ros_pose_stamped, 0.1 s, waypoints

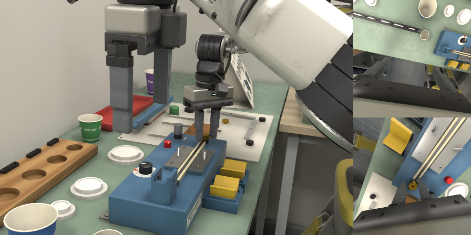R 331 -79 906, 0 0 -100, 71 71 -1, 29. L 302 394 1112, 0 0 -100, 0 -100 0, 110. Base. Camera 122 837 1261, 28 -90 -32, -95 -31 4
right_pose: {position: {x: 0.3308, y: -0.0789, z: 0.9057}, orientation: {x: -0.381, y: -0.924, z: 0.003, w: 0.001}}
right_gripper: {position: 0.0288}
left_pose: {position: {x: 0.3024, y: 0.3935, z: 1.1122}, orientation: {x: 1.000, y: 0.001, z: 0.000, w: 0.000}}
left_gripper: {position: 0.1100}
base: {forward: 0.0000, left: 0.0000, turn_left: 0.000}

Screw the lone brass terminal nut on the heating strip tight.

right_pose: {position: {x: 0.3308, y: -0.0789, z: 0.9057}, orientation: {x: -0.385, y: -0.923, z: 0.002, w: 0.001}}
right_gripper: {position: 0.0188}
left_pose: {position: {x: 0.3026, y: 0.3934, z: 1.1121}, orientation: {x: 1.000, y: 0.001, z: 0.000, w: 0.000}}
base: {forward: -0.0007, left: 0.0000, turn_left: 0.000}
